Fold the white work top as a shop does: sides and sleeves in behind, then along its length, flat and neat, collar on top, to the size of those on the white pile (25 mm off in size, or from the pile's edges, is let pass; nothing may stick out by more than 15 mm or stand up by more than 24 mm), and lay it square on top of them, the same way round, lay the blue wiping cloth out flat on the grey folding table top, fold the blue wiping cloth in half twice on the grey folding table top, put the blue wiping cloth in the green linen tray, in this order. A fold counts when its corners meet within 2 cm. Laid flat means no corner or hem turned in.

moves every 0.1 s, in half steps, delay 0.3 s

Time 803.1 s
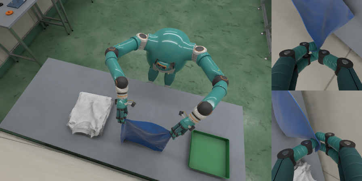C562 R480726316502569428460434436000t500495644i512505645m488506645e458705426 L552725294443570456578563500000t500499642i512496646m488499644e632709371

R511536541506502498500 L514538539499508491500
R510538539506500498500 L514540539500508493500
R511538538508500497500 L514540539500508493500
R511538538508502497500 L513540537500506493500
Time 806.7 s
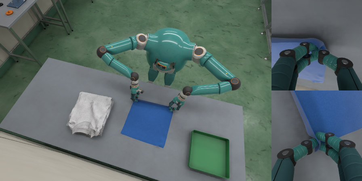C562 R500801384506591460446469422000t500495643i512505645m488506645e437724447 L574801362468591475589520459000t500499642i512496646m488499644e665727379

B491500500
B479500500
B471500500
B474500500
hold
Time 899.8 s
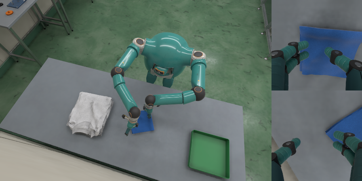C562 R489783316486596478550527582064t500459645i512540647m488540647e467720397 L522790351500600500517500402031t500524645i512476646m488477647e596718356

R492500549489492505500 L483520485500504500500t500504500i500496500m500496500
R492502549489492505500 L484520487t500504500i500496500m500496499
R492502549489492505500 L486518490
R491502552487492506500 L490518492m500499500
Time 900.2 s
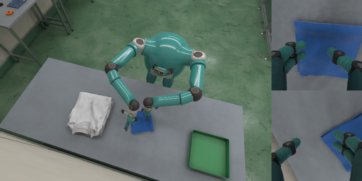C562 R487783325484594469545535582064t500459645i512540647m488540647e456717405 L519794348500600500515500401042t500530645i512471646m488471647e592722357

R493504551487492506500 L492516491
R496504548487492506500 L491516494
R499504549487492506500 L492514496
R500504550487490506500 L495514496
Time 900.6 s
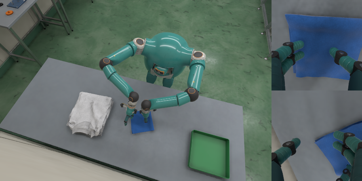C562 R485783335482590459539545581064t500459645i512540647m488540647e446715414 L516798346500600500514500401049t500534645i512467646m488468646e589725358

R502506549487490506500e477496535 L498512497
R505506547487490506500 L500512500
R510504544487492506500 L500510500
R509510538489494505500 L503514501
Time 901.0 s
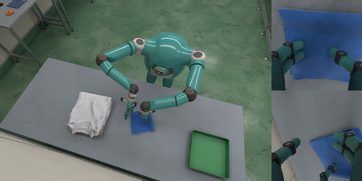C562 R484783346481584449531554578064t500459645i512540647m488540647e440715422 L515801345500600500514500401050t500534645i512467646m488467647e586727359

R505504525491494504500 L500506500
R502502513 L500502500
R501500504
hold
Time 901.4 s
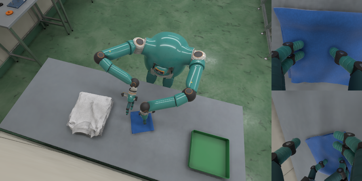C562 R486784355481578440524563574064t500459645i512540647m488540647e436716427 L515804345500600500514500401050t500534645i512467646m488467647e586728359

Lm500499500
hold
L502502499500502500500
L503502498500510500500
L505502497500516500500
L507502496500520500500
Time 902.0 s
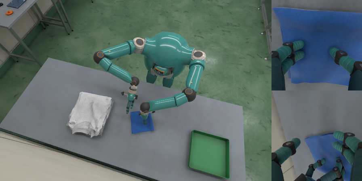C562 R486785357481577439522564573064t500459645i512540647m488540647e435717428 L515804345500600500514500401050t500534645i512467646m488467647e586728359

L507502496500522500500
L506502498500522500500
L506502498500520500500
L505502497500520500500i500500501
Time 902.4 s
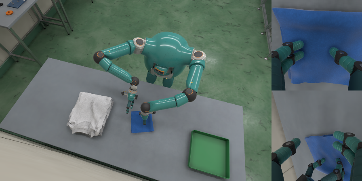C562 R486785357481577439522564573064t500459645i512540647m488540647e435717428 L516804344499600500503500400050t500534645i512467646m488467647e587728359

L505502497500522500500
L505502497500522500500
L505504497500522500500
L505504497500520500500
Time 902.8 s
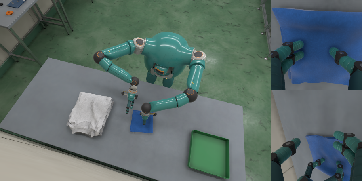C562 R486785357481577439522564573064t500459645i512540647m488540647e435717428 L517804343499600500488500401050t500534645i512467646m488467646e588729358

L507502496498520501500
L507502496498522501500
L507504496500522500500t500501500
L505504497500522500500
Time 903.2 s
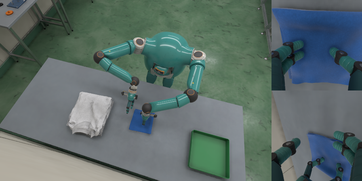C562 R486785357481577439522564573064t500459645i512540647m488540647e435717428 L518804343500600501472501404050t500534645i512467647m488467646e589729358

L505502497500520500500
L503502498500512500500
hold
Li500500499
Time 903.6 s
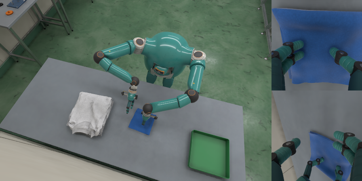C562 R486785357481577439522564573064t500459645i512540647m488540647e435717428 L519804342500600501457500410050t500534645i512467647m488467646e590729358

hold
Lt500500501
L500502500498502501500
L503502498498512501500
L506502498500522500500i500500501
L508502497500528500500
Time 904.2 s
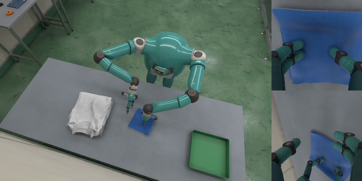C562 R486785357481577439522564573064t500459645i512540647m488540647e435717428 L520804342500600501453500412050t500534645i512467646m488467646e591729357

L507502496500528500500
L507502496500528500500t500500499
L508502497500528500500
L508504497500528500500
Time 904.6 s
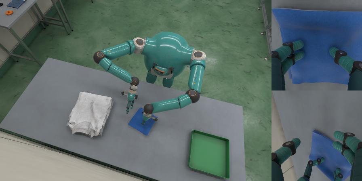C562 R486785357481577439522564573064t500459645i512540647m488540647e435717428 L521804341499600500441500419050t500534646i512467647m488467646e592729357

L507504496500528500500m500499501
L507502496500528500500
L508502494500528500500
L509504496500528500500
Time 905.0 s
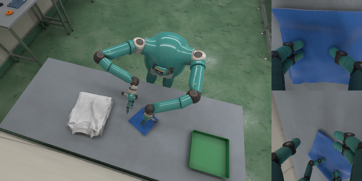C562 R486785357481577439522564573064t500459645i512540647m488540647e435717428 L522804341499600500426500433050t500534645i512467647m488467646e594729357

L508504497500528500500m500499500
L508504497500528500500
L508504494500528500500
L508502494500528500500m500498500
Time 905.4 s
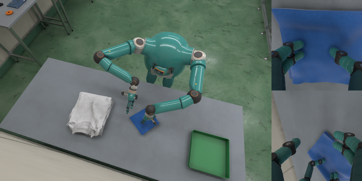C562 R486785357481577439522564573064t500459645i512540647m488540647e435717428 L524804340500600501414500449050t500534645i512467647m488467647e595729356

L508502494498528501500
L508504494498528501500
L508502494500528500500m500498500
L507502496500528500500
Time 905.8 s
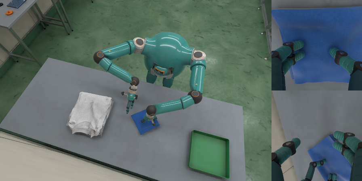C562 R486785357481577439522564573064t500459645i512540647m488540647e435717428 L525804339500600501405500468050t500534645i512467647m488468647e596730356

L507502496500528500500
L508502497500528500500
L509502496501528502500
L508502494501528502500
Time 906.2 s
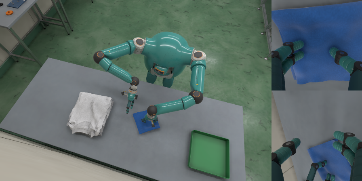C562 R486785357481577439522564573064t500459645i512540647m488540647e435717428 L527804338500600500401500488050t500534645i512467647m488467646e598730356

L507502496500528500500
L507504496500528500500
L507504496500528500500
L508502494500528500500
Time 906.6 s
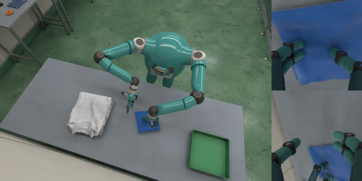C562 R486785357481577439522564573064t500459645i512540647m488540647e435717428 L529804337500600501400500509050t500534645i512467647m488467646e599730355

L508502494500526500500i500500499
L505502497501516502500m500498501
hold
hold
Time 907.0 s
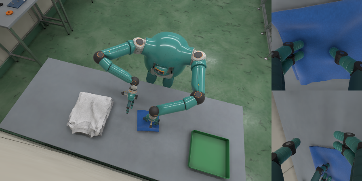C562 R486785357481577439522564573064t500459645i512540647m488540647e435717428 L530804337501600500404501529050t500534645i512467647m488467646e600730355

Li500500501
hold
B499500500
B498500500
B496500500
B495500500
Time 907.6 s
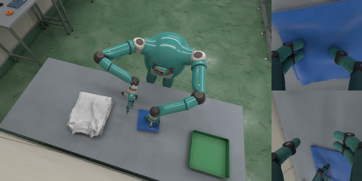C562 R486785357481577439522564573064t500459645i512540647m488540647e435717428 L531804336500600501407500536050t500534645i512467646m488467647e601730355

L501502502500500500500 B494500500
B493500500
B492500500
Lm500499500 B491500500
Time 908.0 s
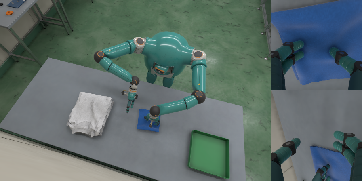C562 R486785358481577439522564573064t500459645i512540647m488540647e436717429 L531804338500600500407500536050t500534645i512467647m488467647e602730356

B490500500
B490500500
B490500500
L498504501m500499500 B490500500
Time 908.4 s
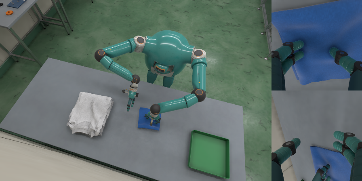C562 R487785362481577439522564573064t500459645i512540647m488540647e437717433 L532804341501600500407500536050t500534645i512467647m488467647e603730359

B490500500
B490500500
B490500500
B491500500
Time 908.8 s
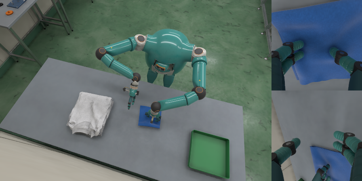C562 R489785366481577439522564573064t500459645i512540647m488540647e438717437 L534804345500600500407500536050t500534645i512467647m488467647e604730364

B492500500
B493500500
B494500500
B495500500
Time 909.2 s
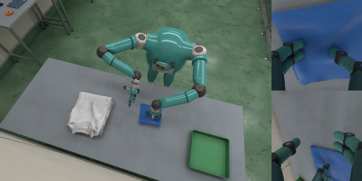C562 R490785370481577439522564573064t500459645i512540647m488540647e439717441 L535804349500600500407500536050t500534645i512467647m488467647e605730368

B496500500
Lm500499500
Lm500499500
Lm500500499 B499500500
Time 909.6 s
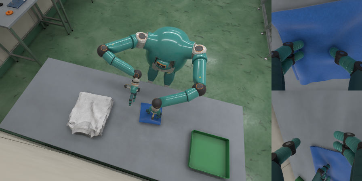C562 R491785372481577439522564573064t500459645i512540647m488540647e440717443 L536804352500600500407500536050t500534645i512467647m488467647e606730370

Lm500500501
Lm500500501 B498500500
B497500500
B495500500
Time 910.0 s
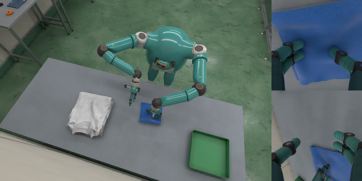C562 R491785373481577439522564573064t500459645i512540647m488540647e440717444 L536804352501600500407500536050t500534645i512467647m488467646e606730371

B495500500
B494500500
B493500500
B493500500
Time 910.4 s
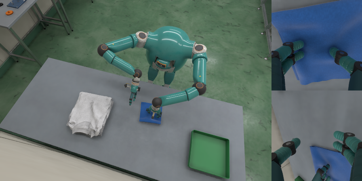C562 R491785374481577439522564573064t500459645i512540647m488540647e441717445 L536804353501600500407500536050t500534645i512467647m488467647e606730372

B492500500
Lm500499500 B491500500
B491500500
B491500500
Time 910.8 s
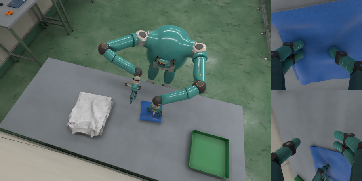C562 R492785377481577439522564573064t500459645i512540647m488540647e441717448 L537804356501600500407500536050t500534645i512467647m488467647e607730375

B490500500
B490500500
B489500500
B489500500
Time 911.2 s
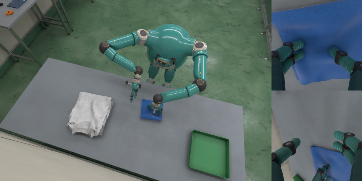C562 R493785381481577439522564573064t500459645i512540647m488540647e443717452 L538804360501600500407500536050t500534645i512467647m488467647e608730378

B489500500
B489500500
B489500500
B490500500
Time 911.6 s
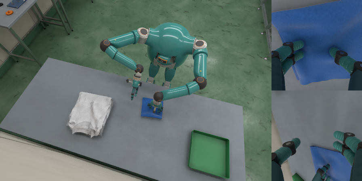C562 R495785385481577439522564573064t500459645i512540647m488540647e444717456 L540804365501600500407500536050t500534645i512467647m488467647e610730383

B490500500
B490500500
B490500500
B490500500
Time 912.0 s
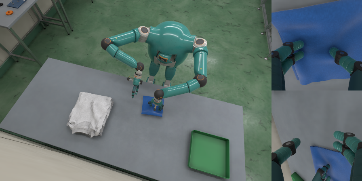C562 R496785390481577439522564573064t500459645i512540647m488540647e445717461 L541804369500600500407500536050t500534645i512467647m488467647e611730387

B491500500
B491500500
Lm500500499 B492500500
B493500501
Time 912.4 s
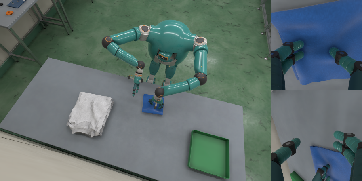C562 R497785394481577439522564573064t500459645i512540647m488540647e447717465 L542804373500600500407500536050t500534645i512467647m488467647e612730391

B494500500
Lm500500501 B494500500
Li500499500 B495500500
B496500500
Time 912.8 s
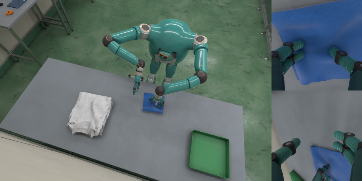C562 R498785397481577438522564573064t500459645i512540647m488540647e448717468 L543804376500600500407500536050t500534645i512467647m488467646e613730395

B497500500
hold
B499500500
hold
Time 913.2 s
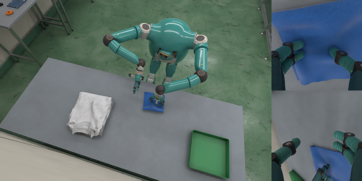C562 R499785399481577439522564573064t500459645i512540647m488540647e448717470 L544804378500600500407500536050t500534645i512467646m488467647e614730397

B499500500
Lt500500501m500499500 B498500500
B497500500
B497500500
B496500500
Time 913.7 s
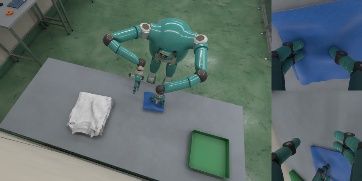C562 R499785399481577439522564573064t500459645i512540647m488540647e448717471 L544804379500600500407500536050t500534645i512467646m488467647e614730397

Lt500501500 B495500500
B494500500
Li500500501 B493500500
B492500500
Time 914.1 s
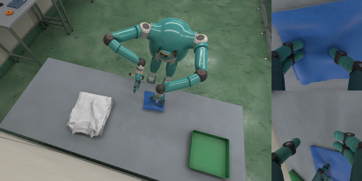C562 R499785401481577439522564573064t500459645i512540647m488540647e449717472 L544804380500600500407500536050t500534646i512467646m488467646e615730399

Lm500500501 B492500500
B491500500
B491500500
Lt500500499 B490500500
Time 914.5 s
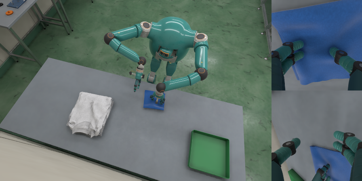C562 R500785404481577439522564573064t500459645i512540647m488540647e450717475 L545804383500600500407500536050t500534646i512467647m488467646e616730401

B490500500
Li500500499 B490500500
Lm500499500 B490500500
B489500500
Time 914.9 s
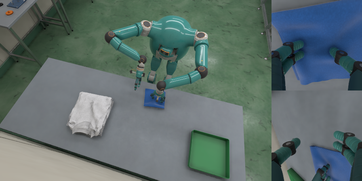C562 R502785407481577439522564573064t500459645i512540647m488540647e451717478 L547804387500600500407500536050t500534645i512467647m488467647e617730405

Lt500500501 B489500500
Lm500499500 B489500500
Li500500501 B489500500
B489500500
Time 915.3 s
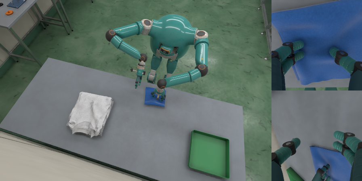C562 R503785412481577439522564573064t500459645i512540647m488540647e452717483 L548804391501600500407500536050t500534645i512467646m488467647e618730410

B490500500
B490500500
B491500500
B491500500
